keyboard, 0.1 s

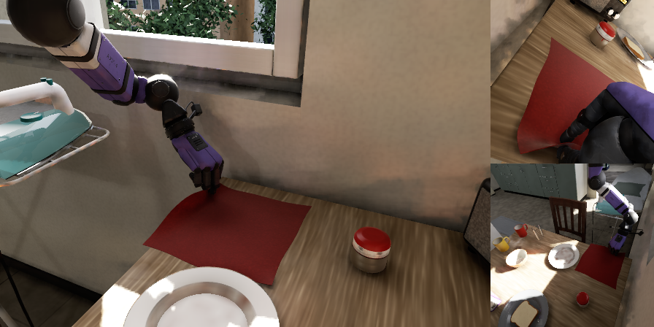R -76 442 715, 0 100 0, 79 0 -61, 0, tips 17 41 121, 21 56 121, 6 37 87, -9 31 78, -18 32 70. Base. Camera 466, 1 46 89, 100 -2 0

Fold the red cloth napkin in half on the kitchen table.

-
